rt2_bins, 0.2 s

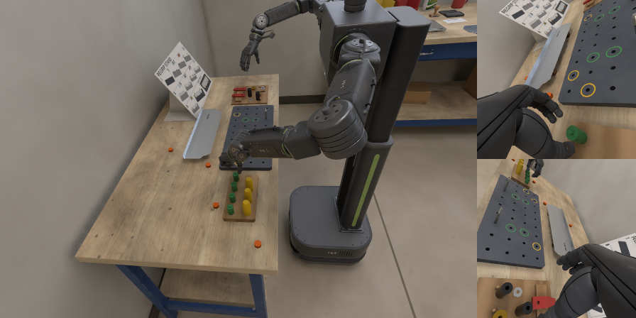R 421 -344 1036, 0 0 -100, 58 82 0, 81, tips 13 -10 103, 18 89 104, 3 90 105, -11 90 102, -24 88 86. L 445 294 936, 0 0 -100, -70 71 0, 35, tips 13 -16 105, 20 -63 105, 5 -63 105, -8 -34 56, -18 -33 50. Base. Camera 284 941 1593, 16 -72 -68, -99 -11 -11

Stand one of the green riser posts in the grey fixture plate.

0 128 128 128 128 128 128 0 128 128 128 128 128 128 128 128 128 128 128 128 128 128 128 129 127 114 128 128 128 146 128 128 128 128 128 128 128 128 128 128 128 128 128 128 128 128 128 128
